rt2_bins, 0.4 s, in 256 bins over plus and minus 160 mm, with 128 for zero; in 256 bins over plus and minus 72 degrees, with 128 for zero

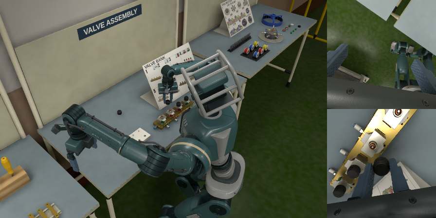R 341 -278 937, -1 0 -100, 86 51 -1, 27. L 395 427 1188, 0 0 -100, 0 -100 0, 110. Base. Camera -145 960 2039, 29 -69 -66, -92 -38 0

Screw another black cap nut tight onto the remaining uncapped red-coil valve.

0 108 139 124 128 128 208 206 128 128 128 128 128 128 0 128 128 128
